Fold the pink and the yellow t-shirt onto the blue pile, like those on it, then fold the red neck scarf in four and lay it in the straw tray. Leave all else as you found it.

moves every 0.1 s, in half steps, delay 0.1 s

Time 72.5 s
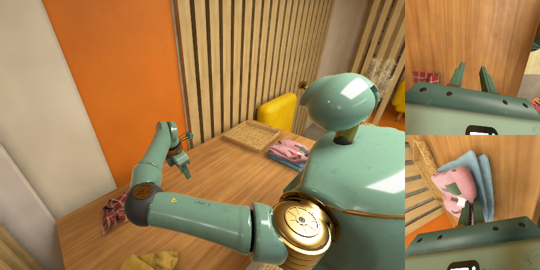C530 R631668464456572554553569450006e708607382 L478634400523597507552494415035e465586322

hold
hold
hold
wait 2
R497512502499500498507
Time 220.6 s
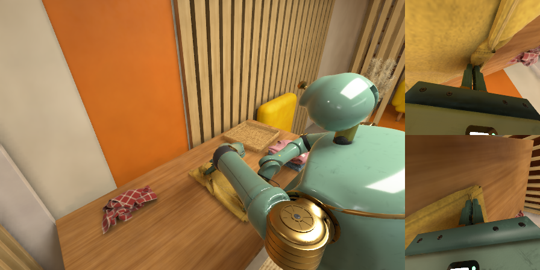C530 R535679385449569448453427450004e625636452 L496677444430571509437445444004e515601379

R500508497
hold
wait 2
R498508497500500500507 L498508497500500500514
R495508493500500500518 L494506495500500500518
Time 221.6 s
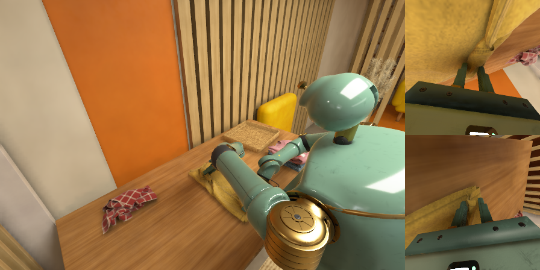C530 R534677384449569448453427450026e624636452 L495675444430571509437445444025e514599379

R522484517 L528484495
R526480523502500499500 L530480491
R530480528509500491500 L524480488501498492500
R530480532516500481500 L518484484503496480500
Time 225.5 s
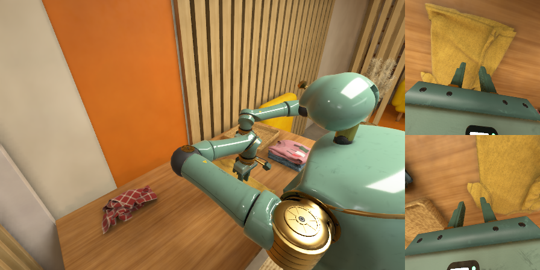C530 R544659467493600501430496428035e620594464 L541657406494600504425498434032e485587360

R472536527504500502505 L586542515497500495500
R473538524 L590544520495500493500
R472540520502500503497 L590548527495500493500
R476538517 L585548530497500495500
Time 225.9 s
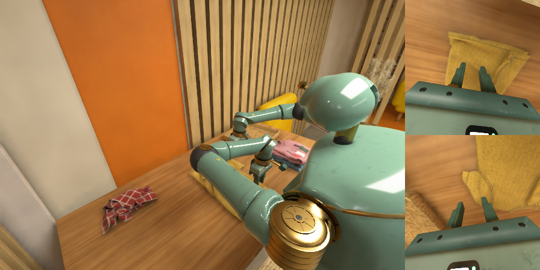C530 R537665473492600503431496428040e613598463 L560664409498600500425498434032e499594372

R485528510502500503500 L556532519
L519516506
hold
L499510498
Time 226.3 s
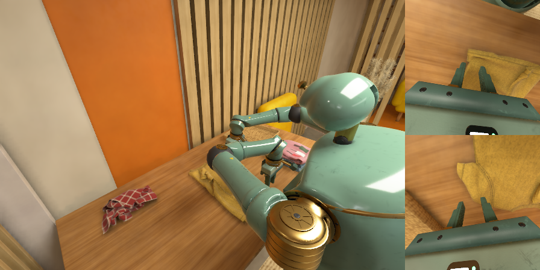C530 R534670476490599504431496428038e610600462 L572670413499600498425498434032e510599377

hold
hold
hold
hold
hold
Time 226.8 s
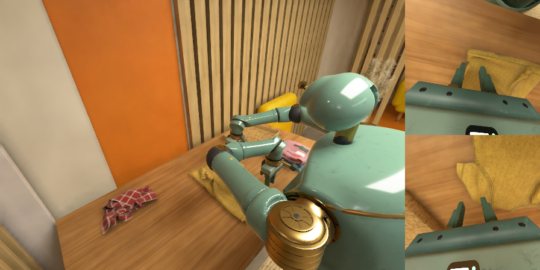C530 R534669476490599504431496428038e610600462 L572670413500600498425499434032e510599377

R497528495 L502526499
R493546493e488528494 L500542497
R494550495 L500546497
R497542495 L502540499e503528498
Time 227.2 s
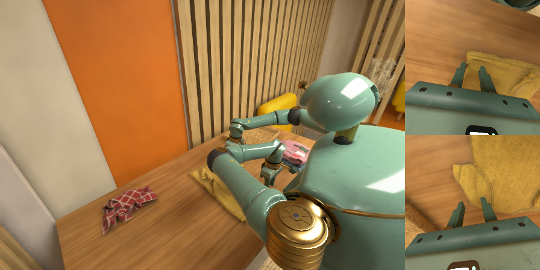C530 R533675475490599504431496428038e609603461 L572674413500600498425499434032e510601377

R498536497 L502534499
R499532498 L502530499
R500528500 L502526499
R502526499 L502524499
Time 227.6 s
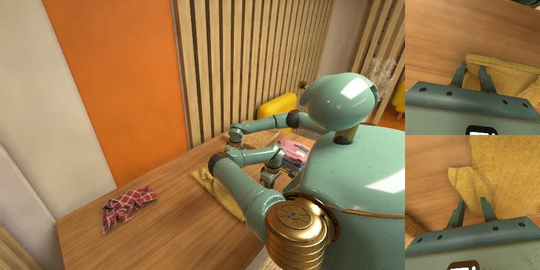C530 R532681475490599504431496428038e608607460 L572680413500600498425498434032e511606377

hold
L500512500
hold
hold
R499514498500500500494 L499512498500500500494
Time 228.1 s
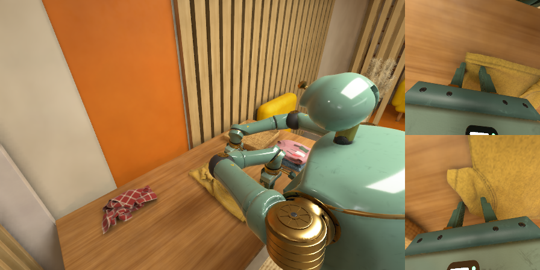C530 R532682475489599504431496428038e608608460 L572681413500600498425498434032e511607377

R497514495500500497488 L498512497500500500490
R497512495500500497500
R497512495500500500492 L496512498500500500493
R498512494 L495512496
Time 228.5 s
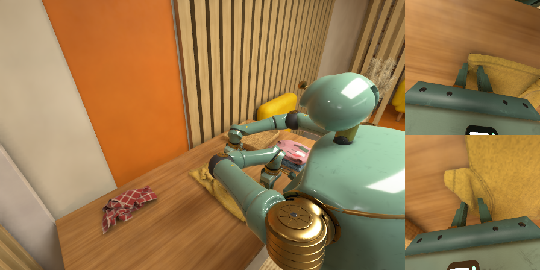C530 R531682474490599504431496428017e607608460 L572681413500600498425498434015e511607376

R498512494500500500494 L495512496500500500495
R497514495 L495512496
R497514495500500500496 L497512495500500500497
R497512495 L497512495
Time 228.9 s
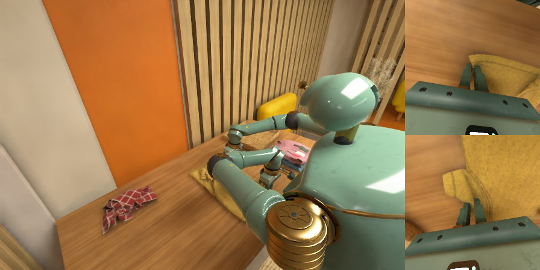C530 R531682473489599504431496428007e606608459 L571681412500600498425499434005e510607376

R497512495 L495512496
R495512493499500498495 L495512496
R495512496 L497512495
hold
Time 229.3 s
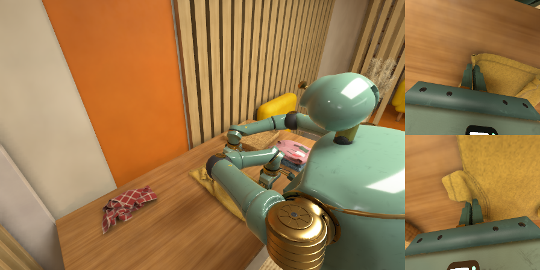C530 R530682472490599504430496428004e605608459 L571681411500600498425499434005e509607376

R499512498
hold
hold
R498496497507500500500 L496502498502500496500
R494482495512500499500 L494492495507500493500
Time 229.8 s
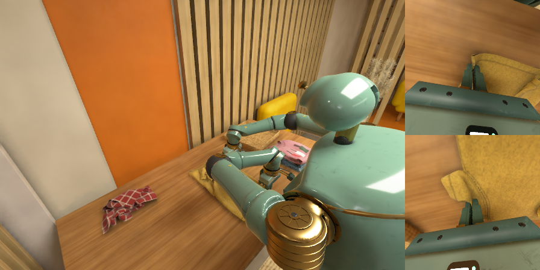C530 R529682472490599504430496428004e605608459 L571681411500600498425499434005e509607375

R490474493513498498500 L494486495509500491500
R489474491514498500500 L495486493507500490500
R489480491513500501500 L495490493507500490500
R487482489512500499500 L493492493509500491500
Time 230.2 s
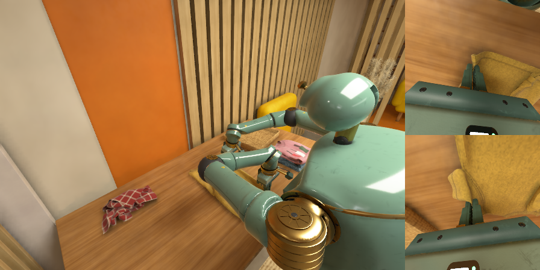C530 R527674471490598515431504428004e604603459 L569676410507600504425508434005e502606372

R485484486515500497500 L490496493510500490500
R480486482518498497500 L487498489511500487500
R476488480518498497500 L485498486512500486500
R473490480518498497500 L485498486512500486500
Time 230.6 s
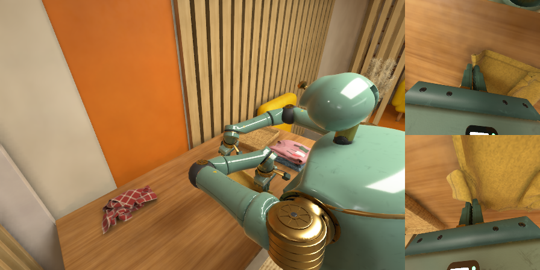C530 R523668468492596528432515428004e597598457 L566673408517598514427522436005e492607365

R472494478519498499500 L485502486511500487500
R471502476518498497500 L482506486512500486500
R471508476518496497500e454484474 L484508484511500485500
R472512478519496496500e455486471 L484512484513500484500
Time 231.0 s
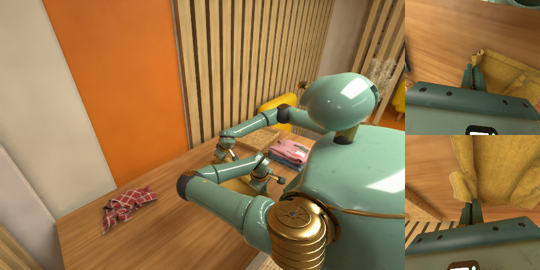C530 R517666464492592539433524430004e590596453 L563671405526594522429534438005e485610358

R472516478519496496500e451490466 L482514486514500485500
R472520478519496496500e451490461 L482516486514500485500
R473522480518496497500e455498461 L485518486514500485500
R476524480518496497500 L486518488514500485500
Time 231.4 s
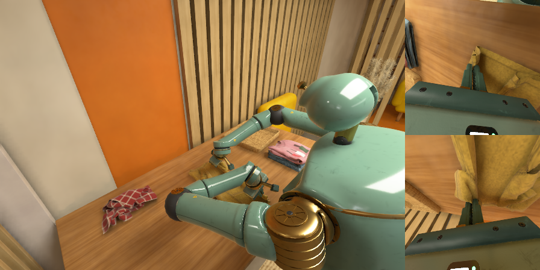C530 R510668459493585553437537432004e577593444 L559672402538587533435550443005e477617343

R480526482518496497500 L487518489512502486500
R481526484515496497500 L489518491511500487500
R482524486513494498500 L491518491509500489500
R485526486513494498500 L491520491509500489500
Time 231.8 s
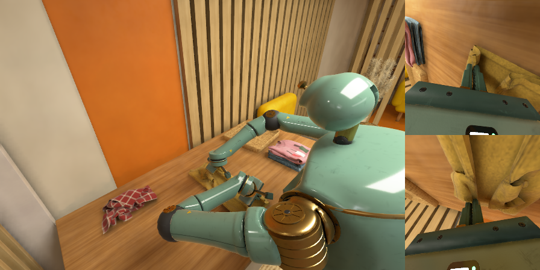C530 R505671456493578562440547435004e570596436 L557674400546579540440561448005e473622331

R488528486513496498500 L493522493511500487500
R489528488510496497500 L494522495509500489500
R494520495506498498500 L495516496505500494500
L499512498
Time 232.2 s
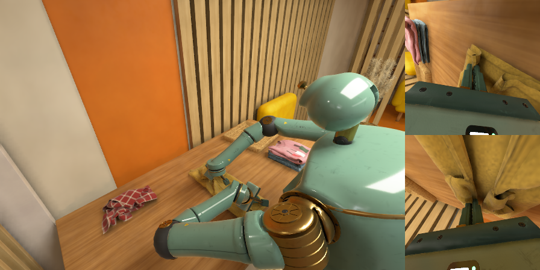C530 R503674454493573568442552437004e567599432 L555676399552573544445568452005e473625325

hold
hold
R504508502500500500514 L504508502500500500506
R508508504500500500519 L506506505500500500517
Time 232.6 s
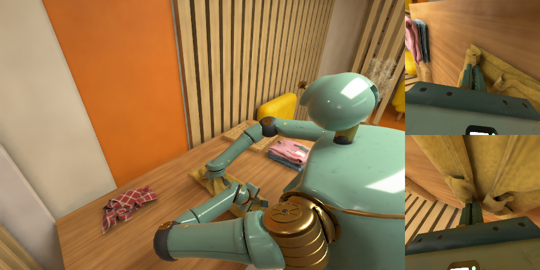C530 R503675454493573568442552437009e567600431 L555676399552573545445568452005e473626324

R506506505 L505504504
R503502500500500500503 L503502500500500500504
R502496489 L495496493
R499490478500500500505 L488488486500500500505
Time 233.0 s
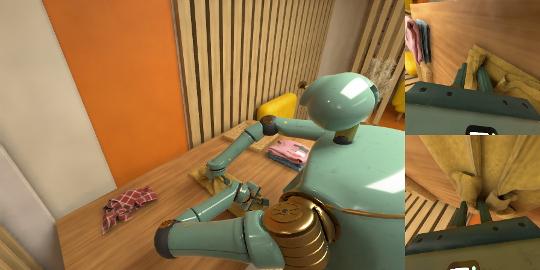C530 R504673454493573568442552437026e567598432 L556674399552573545445568452026e472625324

R499484471 L481484479
R504482468500502500500 L477484477
R510480476495510506500 L476486480494494499500
R516482484486518512500 L480488482489486498500
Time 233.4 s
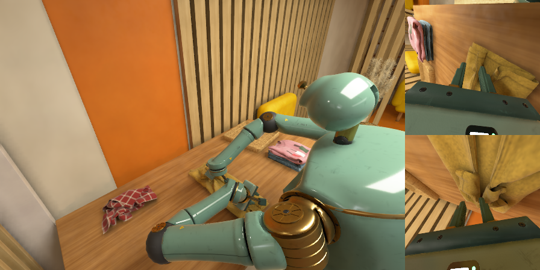C530 R505667447493574567439550438031e567593431 L551669395551573544446568450031e469620319

R517486490482520513500 L481490487487484499500
R521486492482520513500e520476525 L479492488486484498500
R523484494483522514500e523474525 L480492485486484498500
R522484497483522514500 L479492488484484499500
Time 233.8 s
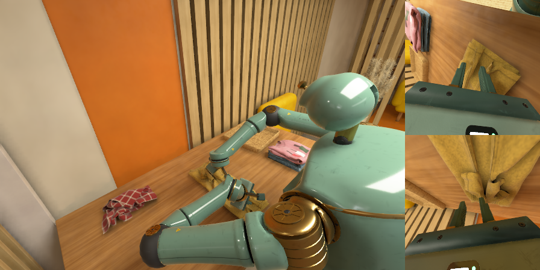C530 R509663446495581558427537442031e570589436 L547665392548577543453564438031e468618316

R524484500482522513500 L482492488484484499500
R524486500482522513500 L482492488486484498500
R525486497482522513500 L480492489486484498500
R527486496482522513500 L480496489487484499500
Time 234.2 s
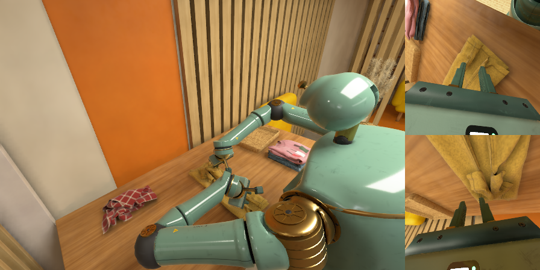C530 R515657445495589546414519453031e578585444 L541660390543581540464556425031e466613314

R528486498483522514500 L483496490487484499500
R525490497483522514500 L481496491486484498500
R524492495484520512500 L483498493486484498500
R524494495484520512504 L484500492486484498504
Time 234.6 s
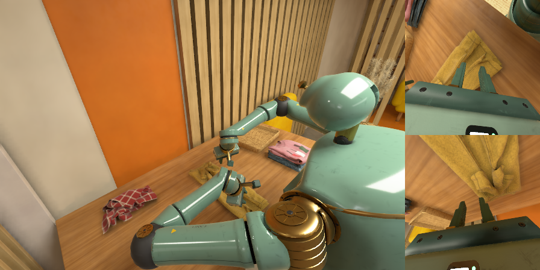C530 R520653444492593537406506465031e585584449 L538658388540584537474549417031e465610312

R524496493482522513500 L487500492486484498500
R523500491482522513500 L490502493486484498497
R521504488482522513500 L491504494486484498500
R520506486482522513500 L492506496486484498500
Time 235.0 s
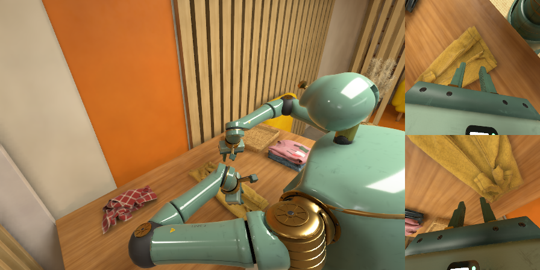C530 R526651441487596524402491483035e594587456 L534656387537587532488539409032e465608312

R521508481484522509500 L494508495487482499500
R521508478485522506500 L497508495488480501500
R521510475485522503503 L497508495490478500500
R526514474485524503500 L497510495489476498500
